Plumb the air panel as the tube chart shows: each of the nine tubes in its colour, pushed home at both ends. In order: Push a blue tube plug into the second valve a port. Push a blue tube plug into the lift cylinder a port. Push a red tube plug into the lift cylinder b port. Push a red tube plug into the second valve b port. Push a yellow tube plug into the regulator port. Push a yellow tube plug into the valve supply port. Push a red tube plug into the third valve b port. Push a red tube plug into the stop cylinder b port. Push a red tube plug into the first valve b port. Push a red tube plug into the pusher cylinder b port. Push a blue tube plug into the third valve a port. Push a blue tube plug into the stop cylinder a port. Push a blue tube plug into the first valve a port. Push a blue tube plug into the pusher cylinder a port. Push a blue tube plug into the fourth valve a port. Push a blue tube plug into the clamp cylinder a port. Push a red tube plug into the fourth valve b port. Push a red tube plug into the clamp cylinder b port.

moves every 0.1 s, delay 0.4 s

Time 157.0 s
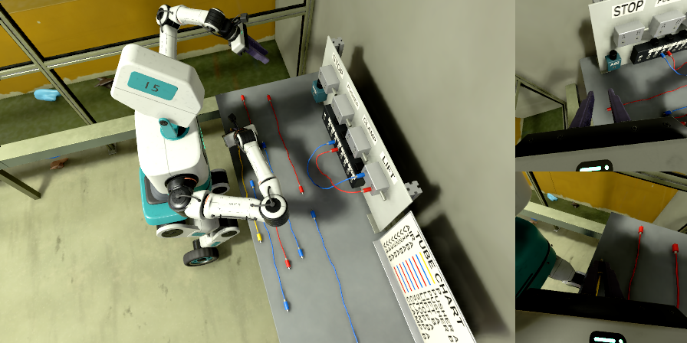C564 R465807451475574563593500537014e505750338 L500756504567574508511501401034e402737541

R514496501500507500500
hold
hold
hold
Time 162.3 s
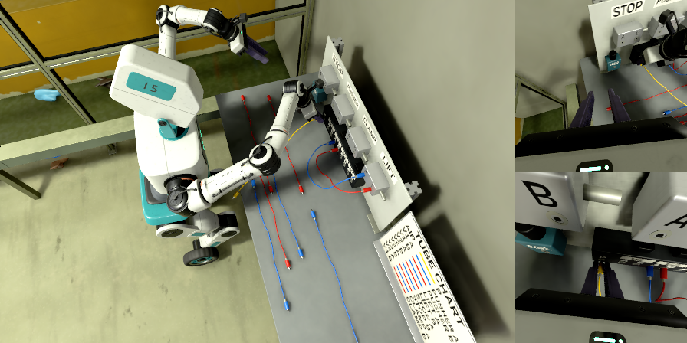C564 R557797454550586511524498403014e499740377 L500756504567574508511501401034e402737541

hold
hold
hold
hold
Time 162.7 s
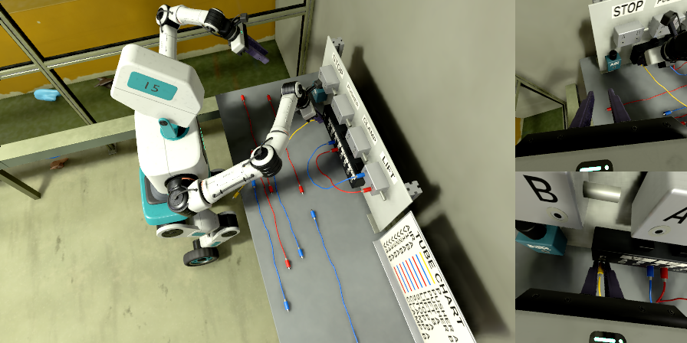C564 R557797454551585512524499403014e500739376 L500756504567574508511501401034e402737541

hold
hold
hold
hold
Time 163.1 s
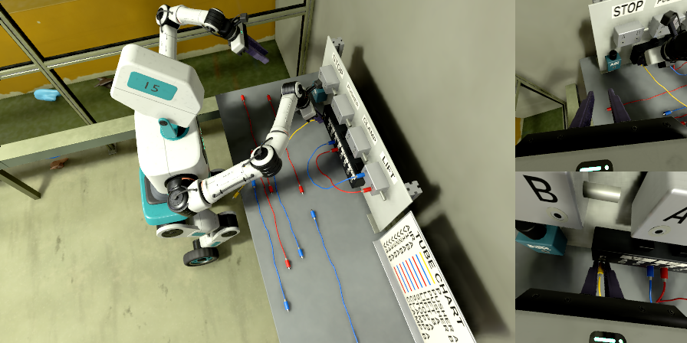C564 R557797454551585512524499403014e500739376 L500756504567574508511501401034e402737541

hold
hold
R502499500501500495500
R498498500503500492500
